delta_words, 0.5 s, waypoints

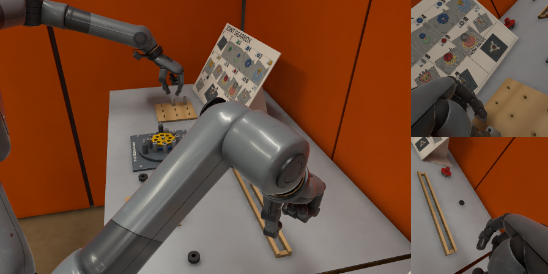R 127 397 388, 0 100 0, 68 0 73, 15, tips 17 24 108, 26 68 109, 6 44 75, -13 40 67. L -120 492 1139, 0 100 -1, -100 0 7, 8, tips 16 -29 123, 25 -64 125, 6 -44 75, -13 -40 66. Base. Camera 559, 0 52 85, 100 0 0

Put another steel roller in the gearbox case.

R right 0 open 1i500499500m500500499r500500500 L down 6 away 4 tipaway 1 open 1t500499500i500500500m500499500r500500500 B500500500
